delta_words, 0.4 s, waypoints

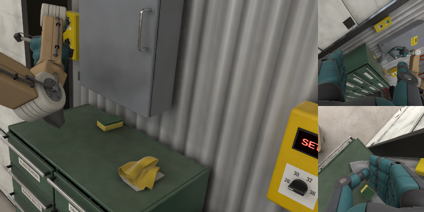R -376 401 1112, -25 87 42, 0 -44 90, 0, tips 0 -16 178, 43 5 182, 14 6 182, -14 6 182, -43 5 182. L -847 534 1086, 89 3 46, 25 -87 -43, 156, tips 0 96 180, 43 -93 184, 14 -93 184, -14 -93 184, -43 -93 184. Camera 634, 4 40 92, 100 -9 0

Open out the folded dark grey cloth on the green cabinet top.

R left 2 away 3 tipnear 1 cw 10 tipleft 11t500510496i500496498m500496498r500496498l500496498 L right 0 tipaway 0t500500500i500501500m500501500r500501500l500501500
